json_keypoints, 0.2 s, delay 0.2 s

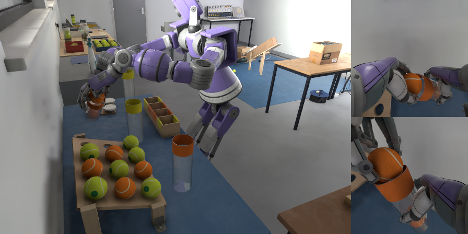R 644 102 188, -2 16 -99, 99 16 0, 68, tips 16 4 124, 24 87 125, 6 87 125, -10 43 56. L 627 186 270, 9 -46 -88, -98 -19 0, 57, tips 15 -11 124, 24 -83 126, 7 -83 125, -10 -43 56. Base. Camera 699 1194 668, -35 -81 -46, -92 39 0
{"right": {"points": [646.5, 83.5, 306.3, 600.2, 95.4, 187.8, 686.8, 109.2, 187.8], "thumb": [15.6, 4.3, 124.5], "index": [23.6, 86.8, 125.1], "middle": [6.4, 87.3, 125.4], "ring": [-10.2, 42.8, 55.9]}, "left": {"points": [616.1, 241.7, 376.3, 589.2, 179.0, 270.3, 664.8, 193.7, 270.4], "thumb": [14.7, -11.3, 124.5], "index": [23.8, -83.4, 125.6], "middle": [6.5, -83.3, 125.3], "ring": [-10.1, -42.8, 56.0]}, "base": [0.0, 0.0, 0.000]}

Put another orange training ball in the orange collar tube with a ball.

{"right": {"points": [646.2, 83.6, 307.0, 607.3, 96.6, 188.5, 679.2, 108.0, 188.5], "thumb": [17.6, 37.3, 120.5], "index": [22.3, 70.6, 124.1], "middle": [5.5, 72.4, 122.4], "ring": [-10.2, 42.8, 55.8]}, "left": {"points": [616.1, 241.6, 375.7, 588.2, 178.7, 269.8, 665.7, 193.9, 269.8], "thumb": [14.8, -9.8, 124.6], "index": [23.9, -84.7, 125.6], "middle": [6.5, -84.5, 125.4], "ring": [-10.1, -42.1, 56.4]}}
